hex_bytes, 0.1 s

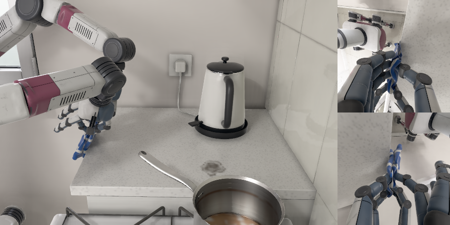R -229 433 832, -35 83 43, -94 -31 -16, 2, tips 0 -12 145, 23 87 141, 0 8 146, -23 86 141. L -227 433 906, -38 93 1, 92 38 5, 1, tips 0 8 143, 23 -6 145, 0 -11 147, -23 -5 145. Camera 1416, 0 41 91, 100 0 0

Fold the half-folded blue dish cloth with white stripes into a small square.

80C77B7E18288037F5FFF80080C7FC8007F48068008008008008008007FB8877DF7C77FC800FF0800800800800800800800800800800800800
